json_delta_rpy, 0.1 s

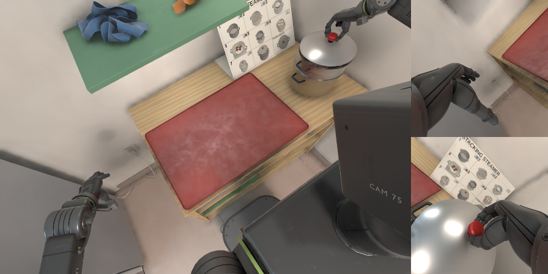R 481 -579 247, 1 1 -100, 100 0 1, 26, tips 13 19 104, 20 59 105, 5 57 106, -9 36 47, -18 35 43. L 449 404 208, 9 -1 -100, -99 14 -9, 81, tips 13 10 103, 18 -89 104, 3 -90 105, -11 -90 102, -24 -88 86. Base. Camera 133 146 793, 44 -15 -89, -53 -84 -13

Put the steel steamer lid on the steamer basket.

{"right": {"position": {"x": -0.2, "y": -0.1, "z": -4.2}, "grip": 0.14}}
